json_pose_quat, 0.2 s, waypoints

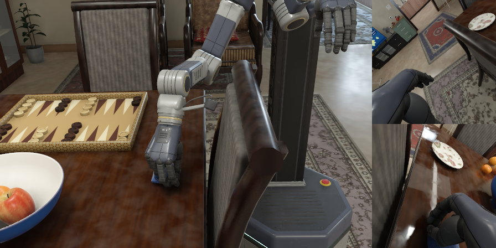R 570 -427 762, -4 10 -99, 94 -34 -7, 0, tips 16 40 123, 23 55 124, 6 56 125, -10 40 62, -21 39 56. L 424 -61 1057, 0 0 -100, -100 0 0, 96, tips 15 12 123, 21 -106 124, 4 -106 125, -13 -107 122, -28 -104 102. Camera 1323 -343 1316, -88 -6 -47, -4 100 -5
{"right": {"position": [0.570, -0.427, 0.762], "rotation": [0.053, -0.819, -0.571, -0.011], "gripper": 0.000, "thumb": [0.016, 0.040, 0.123], "index": [0.023, 0.055, 0.124], "middle": [0.006, 0.056, 0.125], "ring": [-0.010, 0.040, 0.062], "little": [-0.021, 0.039, 0.056]}, "left": {"position": [0.424, -0.061, 1.057], "rotation": [0.000, -0.707, 0.707, 0.001], "gripper": 0.096, "thumb": [0.015, 0.012, 0.123], "index": [0.021, -0.106, 0.124], "middle": [0.004, -0.106, 0.125], "ring": [-0.013, -0.107, 0.122], "little": [-0.028, -0.104, 0.102]}}

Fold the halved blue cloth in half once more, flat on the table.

{"right": {"thumb": [0.015, 0.041, 0.123], "middle": [0.006, 0.055, 0.124], "ring": [-0.010, 0.041, 0.060], "little": [-0.021, 0.041, 0.054]}}
